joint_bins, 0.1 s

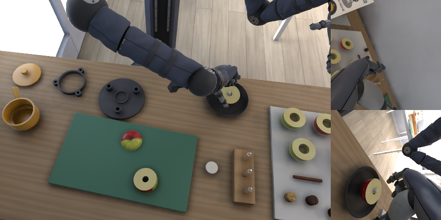R joints 86 -1 -109 65 -35 57 46, 463 180 100, 16 52 -84, -96 26 -3, 59, tips 15 -4 124, 15 98 125, 6 44 74, -10 41 66, -21 39 60. L joints 8 22 45 126 69 -83 81, 476 372 322, 58 -82 -1, -75 -53 39, 96, tips 15 12 123, 21 -106 124, 4 -106 125, -13 -107 122, -28 -104 102. Torso joints 761. Camera 868 -56 797, -44 5 -90, 5 100 3

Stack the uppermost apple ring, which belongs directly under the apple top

127 138 127 129 131 124 124 157 128 128 128 128 128 128 128 128 128 128 128 128 128 128 128 126 126 128 128 128 129 125 255 128 128 128 128 128 128 128 128 128 128 128 128 128 128 128 131
